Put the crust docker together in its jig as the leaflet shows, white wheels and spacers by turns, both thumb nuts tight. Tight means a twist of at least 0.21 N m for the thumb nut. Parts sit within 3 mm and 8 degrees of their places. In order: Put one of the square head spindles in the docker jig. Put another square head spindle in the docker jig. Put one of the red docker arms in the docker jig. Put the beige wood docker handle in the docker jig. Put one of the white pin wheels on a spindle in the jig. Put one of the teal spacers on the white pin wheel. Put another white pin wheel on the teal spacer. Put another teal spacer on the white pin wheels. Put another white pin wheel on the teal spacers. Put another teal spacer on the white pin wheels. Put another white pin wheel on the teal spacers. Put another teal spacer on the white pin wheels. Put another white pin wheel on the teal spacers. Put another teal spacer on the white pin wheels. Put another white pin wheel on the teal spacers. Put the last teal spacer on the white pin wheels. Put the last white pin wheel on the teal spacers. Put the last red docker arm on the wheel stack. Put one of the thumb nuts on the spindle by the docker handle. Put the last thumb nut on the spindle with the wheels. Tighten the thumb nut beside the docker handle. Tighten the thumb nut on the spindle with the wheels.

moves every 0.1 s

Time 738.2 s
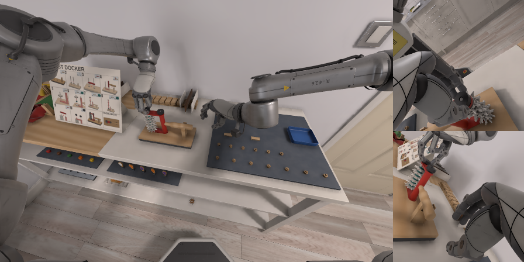C546 R512602363471591531437458565040t514523634i526579635m507579636r489543571e619526314 L445595376500600500514500599021t515469634i526432635m506433635r489453560e414524329 E500546

Lt501476492
Lt501476492
L499499498500501500500t501473491i497515495m500512495
L499499498500502500500t501472490
L499499498500504500500t501472490
L500499499500506500500t501472490i498516495
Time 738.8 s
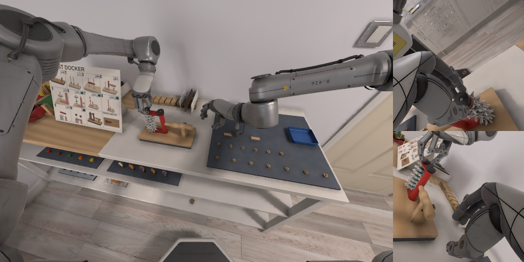C546 R512602363471591531437458565040t514523634i526579635m507579636r489543571e619526314 L445595376500600499516500599021t515469634i525432635m506433635r489453560e415523329 E500546

L500499499501508500500t501472490
L500499499501509500500t501472490i498516494
L500499498500509500500t501472490
L500499498500508500500t501472490
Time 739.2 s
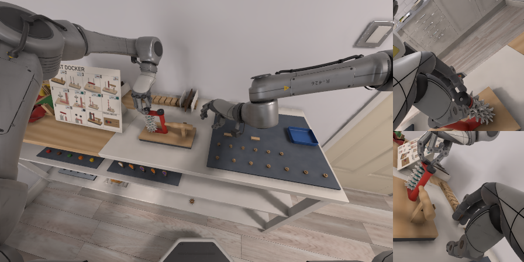C546 R512602363471591531437458565040t514523634i526579635m507579636r489543571e618526314 L445595376500600500527500596020t515469634i526432635m506433635r489453560e416523329 E500546

L500499499500506500500t501472490
L500499499500505500500t501472490
Lt501472490
Lt501472490
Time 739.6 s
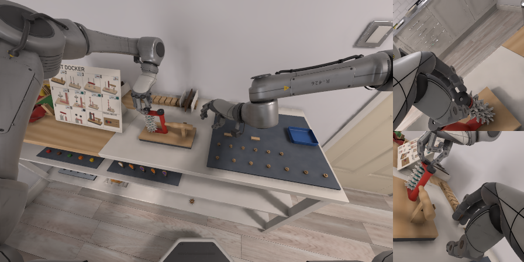C546 R512602363471591531437458565040t514523634i526579635m507579636r489543571e618526314 L445595376500600500534500594020t515469634i526432635m506433635r489453560e416522329 E500546

Lt500472490
Lt500472490
Lt500472490
L500499498500502500500t500472490
L500499498500504500500t500472490
L500499499501506500500t500472489
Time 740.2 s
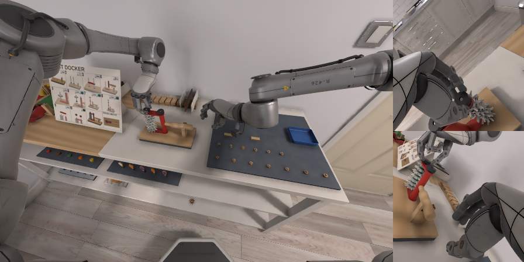C546 R512602363471591531437458565040t514523634i526579635m507579636r489543571e619526314 L445595376500600500536500593020t515469634i526432635m506433635r489453560e417522329 E500546

L500499499501508500500t500472489
L499499498500510500500t500472490
L500499498500512500500t500472490
L500499499500512500500t500472490i497516494
